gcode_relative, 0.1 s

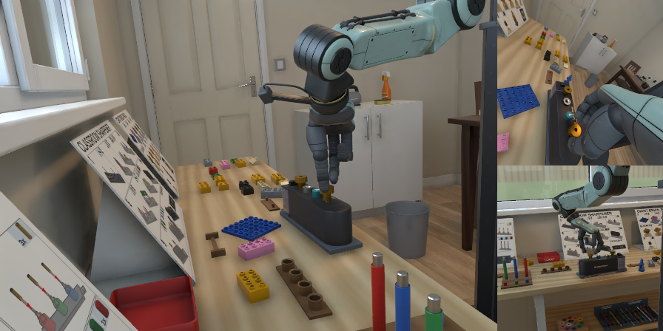R 506 -50 128, 1 -1 -100, -71 -71 0, 38, tips 19 28 149, 31 85 150, 8 85 150, -13 48 79. Base. Camera 955 542 325, -42 -88 -21, -89 45 -9

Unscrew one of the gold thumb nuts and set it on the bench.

G91 G1 X0.7 Y-0.1 Z-2.4 A0.0 B0.2 C-2.2 S38.6
